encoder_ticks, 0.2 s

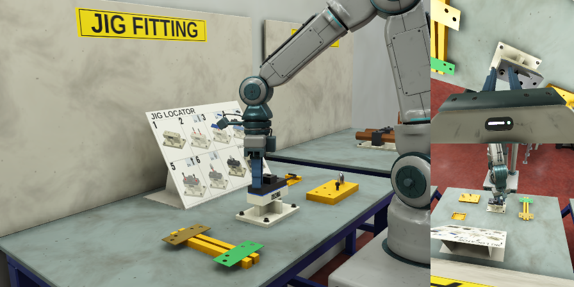R joints -162 -8 -143 124 -5 50 173, 416 109 102, 0 1 -100, 48 -88 -1, 26. Torso joints 395. Camera -159 858 376, 68 -71 -18, -73 -69 -4
209,1962,425,3453,1992,2621,4017,26,395

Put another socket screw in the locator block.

230,1988,436,3436,2007,2662,3968,26,395
